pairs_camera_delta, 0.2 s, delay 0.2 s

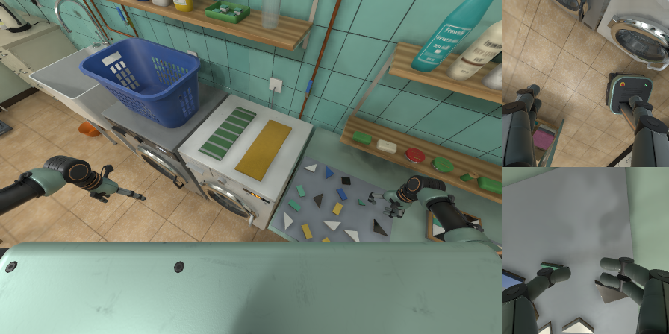R 586 185 766, 0 50 86, 75 57 -33, 37, tips 0 -28 130, 12 27 131, -12 27 131. L -511 124 671, 0 50 87, 100 0 0, 126, tips 0 75 145, 12 -74 147, -12 -74 147. Base. Camera 801, 0 -50 -87

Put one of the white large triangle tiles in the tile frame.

R: position x=-62 y=-63 z=+36 rotation rx=+0.2 ry=+4.4 rz=+7.8 grip=+1 thumb thumb_x=+0 thumb_y=+0 thumb_z=+0 index index_x=+0 index_y=+0 index_z=+0 middle middle_x=+0 middle_y=+0 middle_z=+0 | L: position x=+0 y=+0 z=+0 rotation rx=+0.0 ry=+0.0 rz=+0.0 | base forward=+0 left=+0 turn_left=+0.0
